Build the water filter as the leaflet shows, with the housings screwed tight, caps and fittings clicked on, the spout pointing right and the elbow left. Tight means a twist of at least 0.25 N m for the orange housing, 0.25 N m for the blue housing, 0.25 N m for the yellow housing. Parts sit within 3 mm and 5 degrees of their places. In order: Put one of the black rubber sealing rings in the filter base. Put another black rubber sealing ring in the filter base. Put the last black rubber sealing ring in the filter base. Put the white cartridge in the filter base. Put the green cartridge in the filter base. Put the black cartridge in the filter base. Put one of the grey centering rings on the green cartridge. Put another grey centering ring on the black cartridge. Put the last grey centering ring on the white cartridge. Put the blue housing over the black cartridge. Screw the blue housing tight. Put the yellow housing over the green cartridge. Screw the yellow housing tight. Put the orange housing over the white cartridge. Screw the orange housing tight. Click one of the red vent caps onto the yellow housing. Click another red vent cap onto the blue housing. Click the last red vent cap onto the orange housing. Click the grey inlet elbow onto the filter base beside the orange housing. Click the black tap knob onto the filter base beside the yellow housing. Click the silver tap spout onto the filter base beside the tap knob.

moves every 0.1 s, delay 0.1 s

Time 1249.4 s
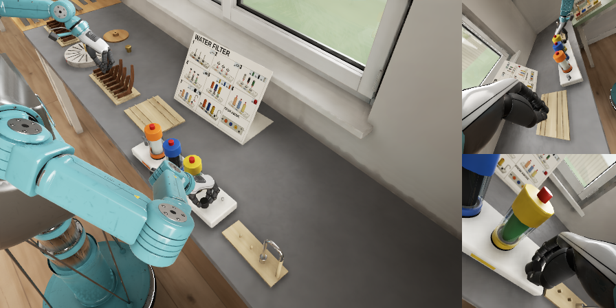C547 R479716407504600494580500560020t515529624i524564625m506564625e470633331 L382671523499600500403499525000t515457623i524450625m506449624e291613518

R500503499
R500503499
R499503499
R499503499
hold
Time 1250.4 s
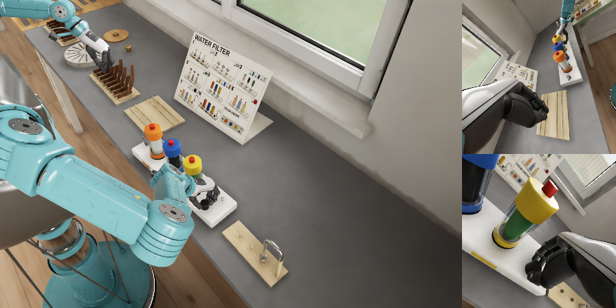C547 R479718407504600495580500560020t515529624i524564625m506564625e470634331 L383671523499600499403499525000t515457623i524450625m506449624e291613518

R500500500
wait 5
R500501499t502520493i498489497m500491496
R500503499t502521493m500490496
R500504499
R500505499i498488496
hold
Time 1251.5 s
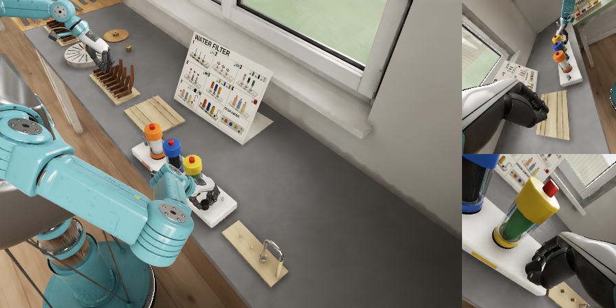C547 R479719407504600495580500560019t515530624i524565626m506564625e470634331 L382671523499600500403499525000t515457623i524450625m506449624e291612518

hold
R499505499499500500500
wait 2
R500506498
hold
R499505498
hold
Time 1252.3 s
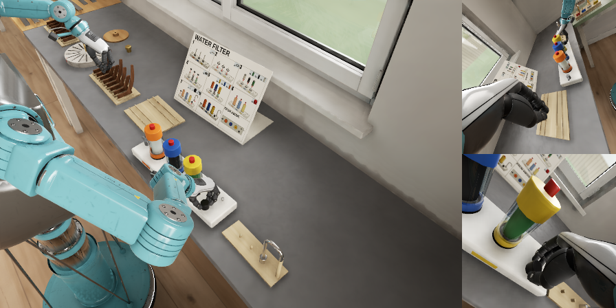C547 R479719407505600494580500560019t515530624i523564625m506564625e470634332 L382671523499600499403499525000t515457623i524450625m506449624e291613518

hold
hold
hold
hold
hold
Rt502519494i499489497m500491497
Rt502517495i499491498m500492498
R499504498t502515496m500493498
Rt502514496i499492498
R500503499t501513497m501493498
Rt501512497m501494498
R499502499i498492498
R499502499t501512497i498493498
Rt501511497
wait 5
R499501499
hold
hold
R499500499
hold
hold
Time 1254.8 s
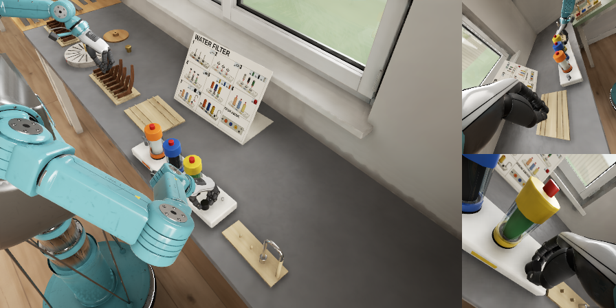C547 R480719407504600494580500560020t516529624i524565626m507565626e470634332 L383671523499600499403499525000t515457623i524450625m506449624e291613518

hold
hold
R499499499
hold
hold
R499498499
hold
hold
R500500500
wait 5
R499499499t500505499i499496499m500497499
Rt499500500i500499500m500499500
Rt500499500i500501500m500501500
Rt500498500i500501500m500501500
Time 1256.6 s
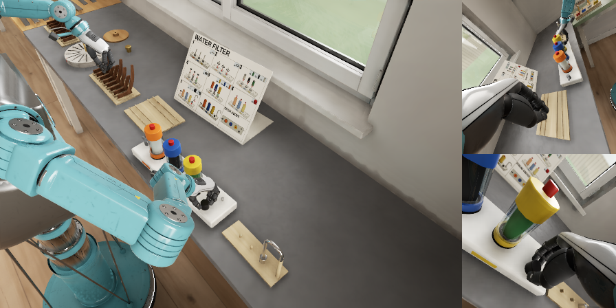C547 R479718407504600494580500560022t516529624i524566626m507566626e470634331 L383671523499600499403499525000t515457623i524450625m506449624e291613518

Rt500498500i500502500m500502500
R500500500t500497500i500502500m500502500
Rt500492500i499508499m500509499
Ri499507499
Ri500504499m500505499
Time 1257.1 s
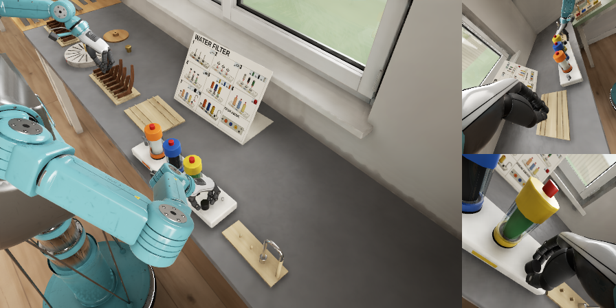C547 R479718407504600494580500560035t516523624i524573626m507572626e470634331 L382671523499600500403499525000t515457623i524450625m506449624e291613518

Rt499498500
Ri500499500m499499500
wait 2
R500490500
R501478499
R506468495499500499500
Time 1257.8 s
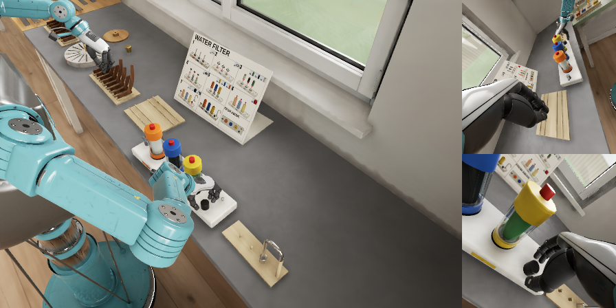C547 R479717407504600494580500560040t515519624i524574625m506575626e470633331 L383671523499600499403499525000t515457623i524450625m506449624e291613518

R512465489498500498500
R519471482497500498500
R524478476496499497500
R527482474495499497500
R528482473495499496500
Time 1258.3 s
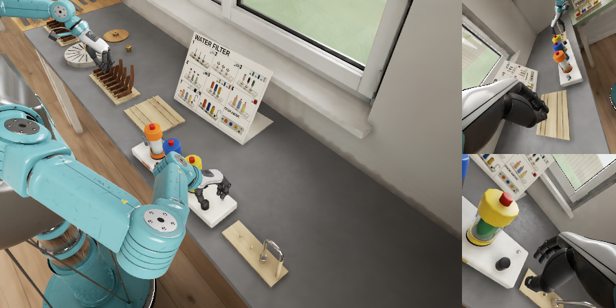C547 R488701398508599489579500561040t515519624i524574625m506574626e468624322 L383671523499600499403499525000t515457623i524450625m506449624e291613518

R529482473495499496500
R529482473496499496500
R529482473496499496500
R529482473495500496500
R528483473495500496500
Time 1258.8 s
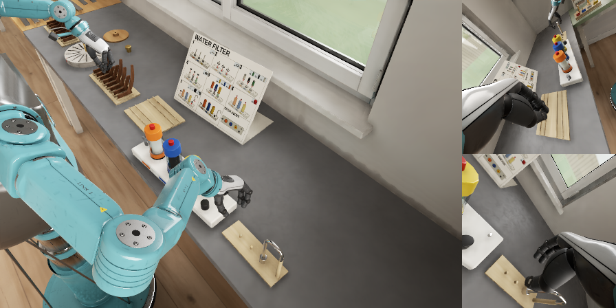C547 R504691383516597481578499563040t515519624i524574625m506574626e463616312 L382671523499600499403499525000t515457623i524450625m506449624e291613518

R528485473495499497500
R529489472496499497500
R529495473496499497500
R526505476
R521514480499500499500
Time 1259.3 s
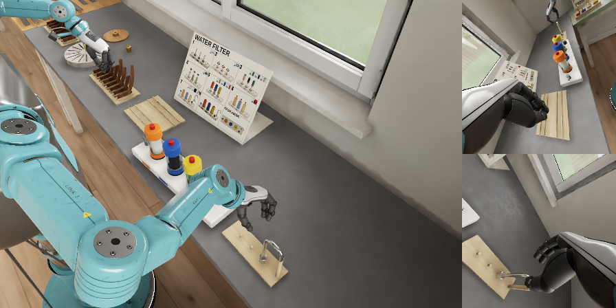C547 R518685370521594474577500564040t515519624i524574625m506574626e458612306 L382671523499600500403499525000t515457623i524450625m506449624e291613518

R515515485
R510512490
R505506495
hold
hold
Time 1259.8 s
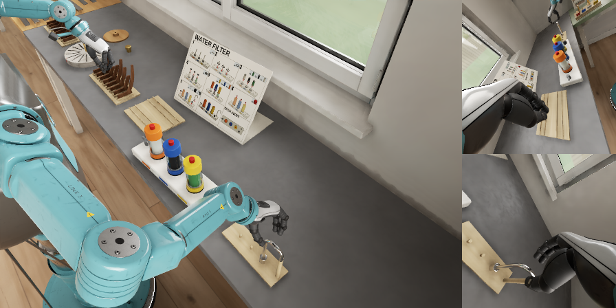C547 R525691363522594474577500564040t515519624i524574625m506574626e459613307 L382671523499600500403499525000t515457623i524450625m506449624e291613518

R500502499t500503500i500498500m500497500
R500505499t500505500i500496500m500494500
R501507499t500505500i500496500
R502508499t500505500i500496500m500495500
R502508499t500501500i500499500m500499500
R502507499t500504499i500499500m500497499
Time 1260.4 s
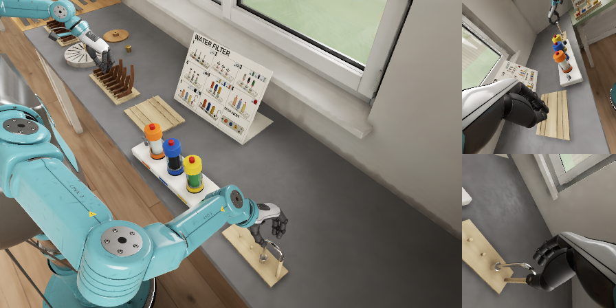C547 R526693363522594474577500564031t515524624i524570625m506569626e459613308 L382671523499600500403499525000t515457623i524450625m506449624e291613518

R501505499499500499500t500501500i500499500m500499500
R501504499t500502500m500498500
Rt500505499i500498500m500497499
Rt500500501m501500500
Rt500499500
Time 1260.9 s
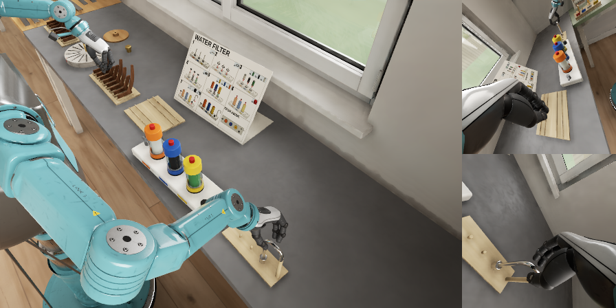C547 R526696362522594473577500564024t515528624i524568625m506565625e460614308 L382671523499600500403499525000t515457623i524450625m506449624e291613518

hold
Rm500501500
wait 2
Rt500504500i500496500m500495500
hold
Rt500504500i500496500m500495500
Rt500504500i500496500m500495500
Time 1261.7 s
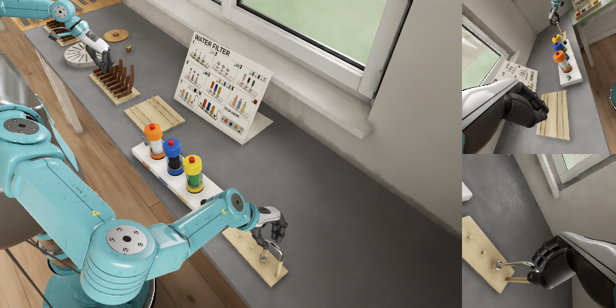C547 R526696362522594473577500564019t515530624i524564625m507563625e460614308 L382671523499600500403499525000t515457623i524450625m506449624e291613518

Ri500496500m500495500
Rt500503500i500496500m500495500
Rt500504500i500495500m500495500
Ri500495500m500495500
Rt500499500i500495500m500500499
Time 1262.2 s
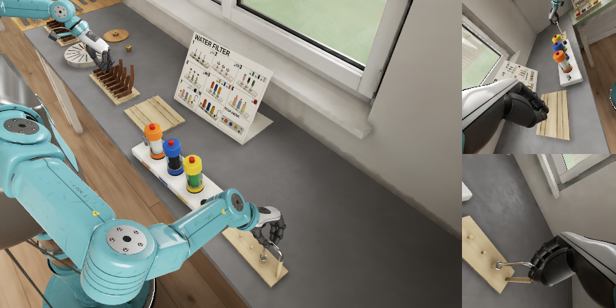C547 R526696362522594473577500564009t515534624i524559625m507557626e460614308 L382671523499600500403499525000t515457623i524450625m506449624e291613518

Ri500495500
Rt500506498i500499499m499496498
Rt501516496i499496498m499492498
Rt502523492i498493496m499489496
Rt502522492i498491496m499489495
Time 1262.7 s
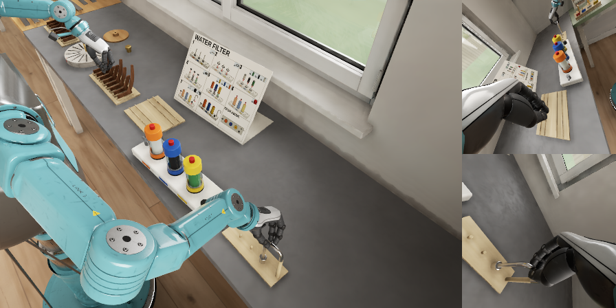C547 R526696362523594473577500564005t515535624i524555625m506554625e460614308 L382671523499600500403499525000t515457623i524450625m506449624e291613518

hold
R500500500
R500495499m499489494
R500488499
R500481500t501514494i499495498
R499477502t501509496m500495498
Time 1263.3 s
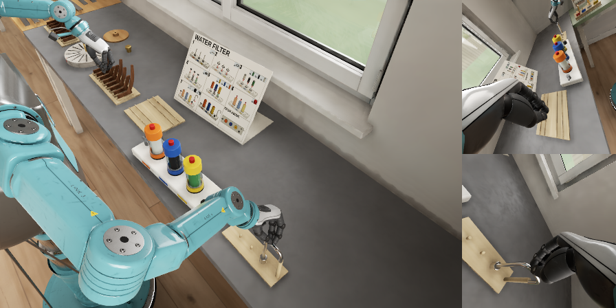C547 R526694362523594473577500564000t516543622i523551623m506552624e459614308 L382671523499600499403499525000t515457623i524450625m506449624e291613518

R498475503t501510496i498495498
R500506499t499497503i500500502m501502503
hold
Rt500500502i501498501m500501501
Rt500504499i500497499m500497499
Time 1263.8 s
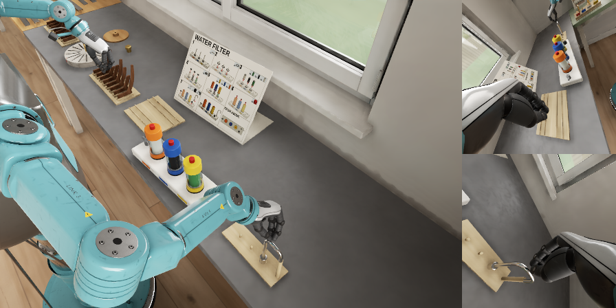C547 R526691362522594473577500564000t515541624i524552626m507551625e459613307 L382671523499600500403499525000t515457623i524450625m506449624e291613518

Rt501513495i498493497m499493496
R500500500t501517492i497491496m499491495
Rt502520492i497490496m499491495
Rt502517492i498491496m499492495
Rt501507496i499499498m499500498
Rt499491500i500506499m500510500
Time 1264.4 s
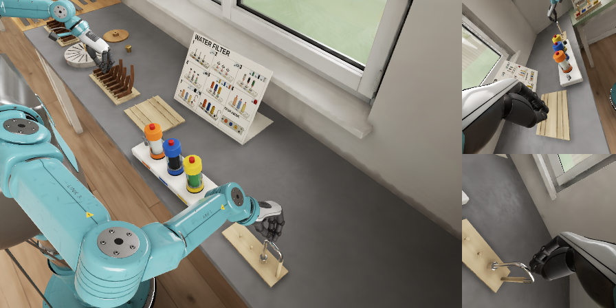C547 R526690362522594473577500564000t516545623i524551625m507549624e459613307 L383671523499600500403499525000t515457623i524450625m506449624e291613518

Rt499482502i500514501m501518502
Rt499483502i500511501m500514502
Ri500510501m500509501
Rt500496500
hold
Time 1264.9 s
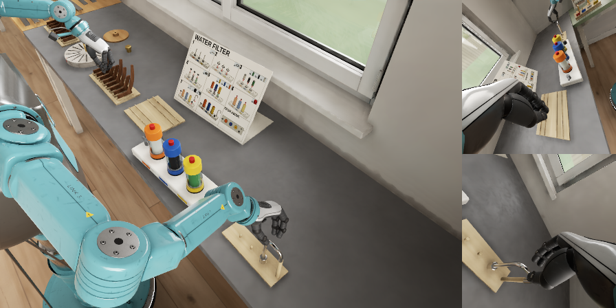C547 R526690362522594473577500564023t515528624i524565626m506566626e459613307 L382671523499600500403499525000t515457623i524450625m506449624e291613518

hold
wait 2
R500502501500501500500
R500505501500502500500
R500506501500503500500
R500507501501503500500
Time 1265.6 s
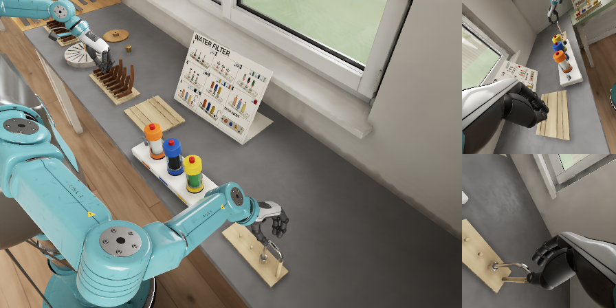C547 R526692362522594472578500562025t515527624i524567626m507567626e459613307 L382671523499600500403499525000t515457623i524450625m506449624e291613518

R500507500
R501507499500502500500
R501507498
R501507498
R502506498
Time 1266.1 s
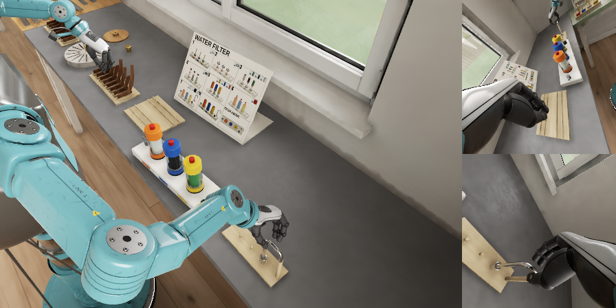C547 R527695362521594472581500559025t515527624i524567626m507567626e460614309 L383671523499600500403499525000t515457623i524450625m506449624e291613518

R502505499
R501504499
R500503499
hold
hold
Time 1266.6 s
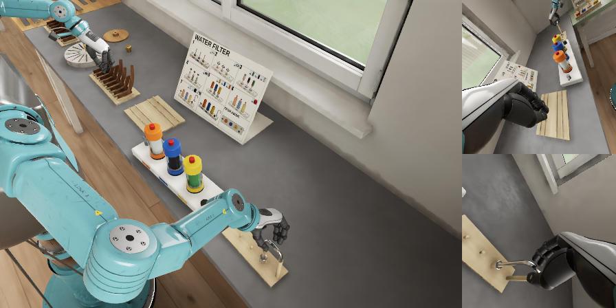C547 R527698361521594472580500559025t515527624i524567626m507567626e461615309 L383671523499600500403499525000t515457623i524450625m506449624e291613518

hold
Rt500504500i500495500m500495500
Rt500506500i500494500m500494500
Ri500493500m500494500
Rt500505500i500493500m500494500
Rt500504500i500493500m500494500
Rt500504500i500493500m500494500
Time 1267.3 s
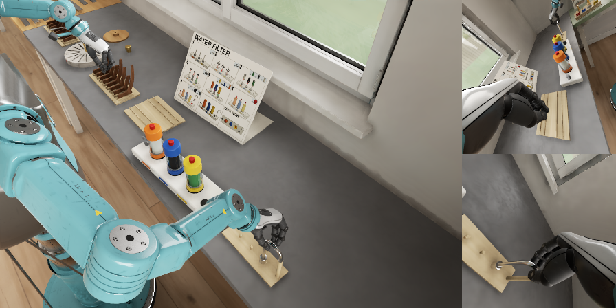C547 R527698361521594472580500559011t515533624i524559626m507560626e461615309 L382671523499600500403499525000t515457623i524450625m506449624e291613518

Rt500505500i500493499m500494499
Rt500502499i499497499m500498499
Rt501511496i498495497m499496497
Rt502519493i498492496m499493496
Rt502522492i498490496m499491496
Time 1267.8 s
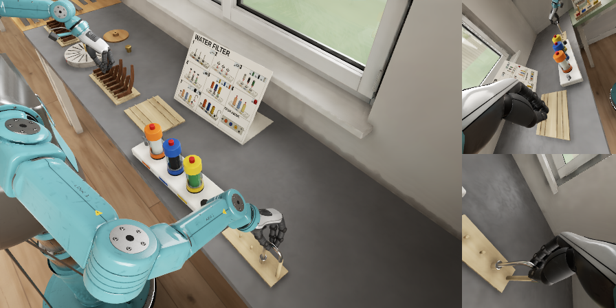C547 R527698361521594472580500559005t515534625i524554626m507555626e461615309 L383671523499600500403499525000t515457623i524450625m506449624e291613518

Rt502520492
Ri497489496m499491496
hold
Rt502511496
Rt501505499i498495498m500498499
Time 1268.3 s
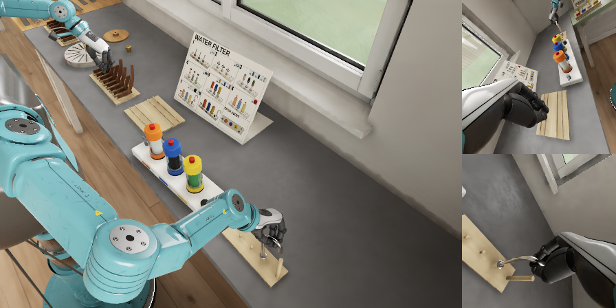C547 R527698361521594472580500559000t515545621i524550625m506550623e461615309 L383671523499600500403499525000t515457623i524450625m506449624e291613518

Rt501504499
Rt501506498
R500500500501501501500t501503499i500496499m500499500
R501501499501502501500
R502502498502502502500i499496499
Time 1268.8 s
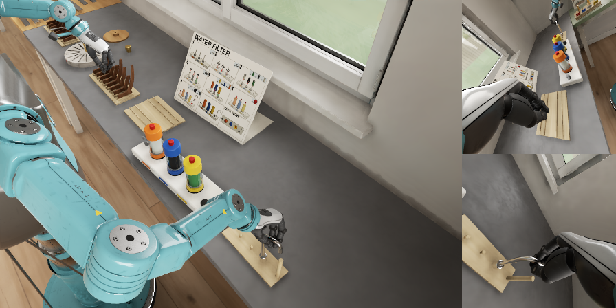C547 R527698361520594472581500559000t515543622i523551625m506551624e461615309 L383671523499600500403499525000t515457623i524450625m506449624e291613518

R502503497502503502500m500498499
R501503497502503501500t501505498i498495498m500497498
R501502498502503501500t501507497i499494497m500496498
R501502497502503502500t501509497i498493497
R502502497502503502500t501506498i499495498m500497499
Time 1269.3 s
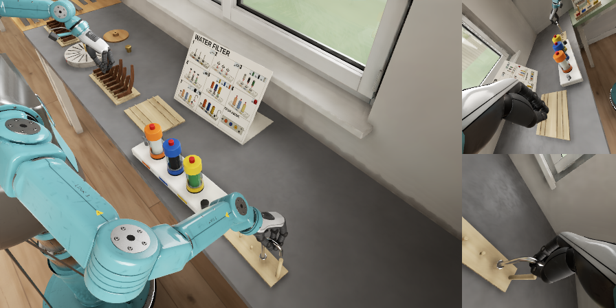C547 R528699360516595475584500555000t515543622i523550625m506550624e461616309 L383671523499600500403499525000t515457623i524450625m506449624e291613518

R502502497501503502500t501504499i499497499m500499499
R502501498501503502500i499496499
R501501498502503502500
R501502498502503501500t501505498i498495498m500497499
R501502498502503501500t501508497i498494497
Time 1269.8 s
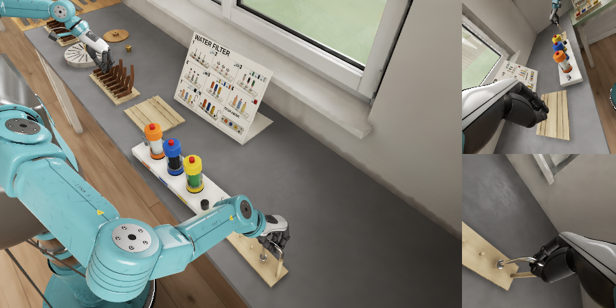C547 R528700359511597477586502550000t515543623i524550625m506550624e461616310 L383671523499600500403499525000t515457623i524450625m506449624e291613518

R501503499t501504498i499496498m500498499
Rt501504499
hold
Rt501507498i498495498m500497499
Rt501508497i498494498m500496498
Rt501508497
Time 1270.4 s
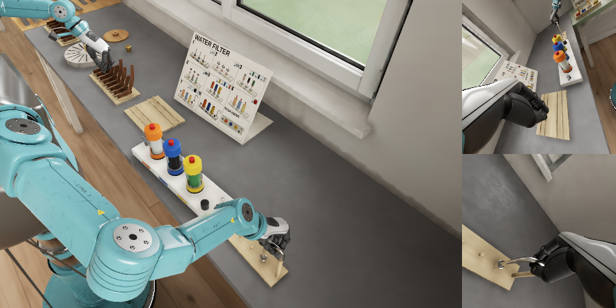C547 R529701358510597478588502548000t515543623i523550625m506550624e461616310 L382671523499600500403499525000t515457623i524450625m506449624e291613518

Rt501508497
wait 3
Rt501503499i499499499m500501500
Rt500491501i501509501m501511501
Rt500482502i502517500m500514501
Rt500481502i501514501m501516501
Ri500512500m499511501
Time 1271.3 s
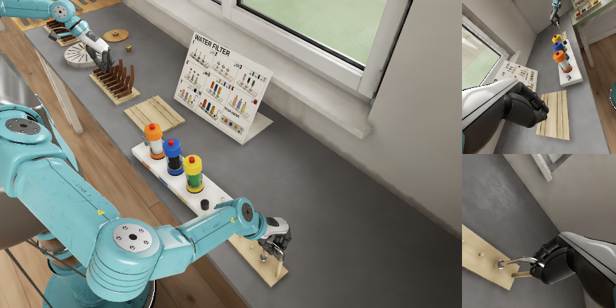C547 R529701358510597478588502548007t516536624i524558626m507559625e461616310 L382671523499600500403499525000t515457623i524450625m506449624e291613518

Ri499506500
hold
Rm500501500
hold
hold
R500501501501498500500
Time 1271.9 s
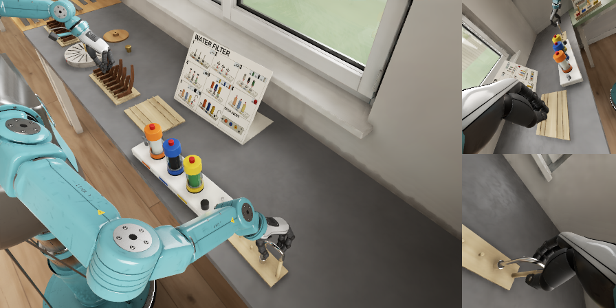C547 R529701358510597478588502548031t515523625i524570626m506570625e461616310 L382671523499600500403499525000t515457623i524450625m506449624e291613518

R500501502502496501500
R499502502503494501500
R498502503503492502500
R497503503503491502500
R498503504504492502500
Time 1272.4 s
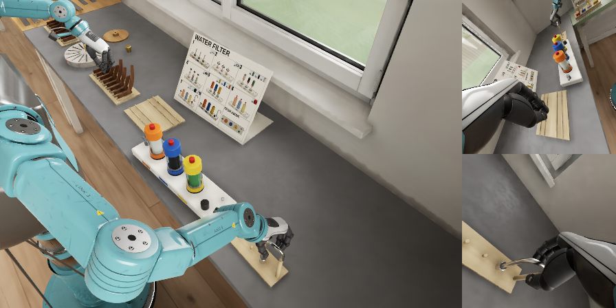C547 R528702360510598483583501555031t515523625i524570626m507570625e461616310 L382671523499600500403499525000t515457623i524450625m506449624e291613518

R497504504505493503500
R496504504505493504500
R495504505505494504500
R494504506506495504500
R494504505505495504500
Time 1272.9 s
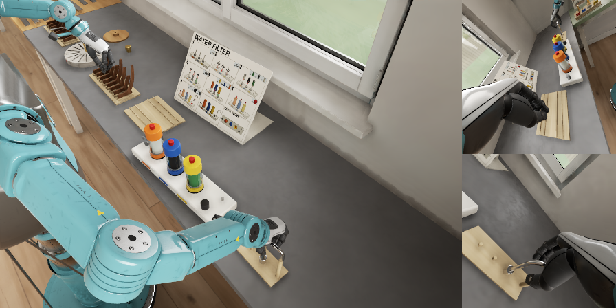C547 R527704362507599491576501565031t515523625i524570626m507570625e461616310 L382671523499600500403499525000t515457623i524450625m506449624e291613518

R495504504504496504500
R496503503503497503500
R498502502503498502500
hold
hold
